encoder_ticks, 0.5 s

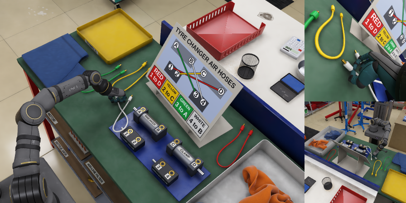R joints 115 -72 117 65 29 51 55, 584 235 2, -3 -3 -100, 84 -54 0, 0, tips 16 30 91, 18 44 93, 5 37 60. Torso joints 531. Base. Camera 36 -594 1315, 41 45 -80, 77 -63 4
3362,1226,3382,2788,2380,2627,2677,0,16,30,91,18,44,93,5,37,60,531,0,0,2048

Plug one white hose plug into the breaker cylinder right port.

3362,1226,3382,2787,2380,2627,2677,1,16,35,89,17,39,90,5,37,55,531,0,0,2048
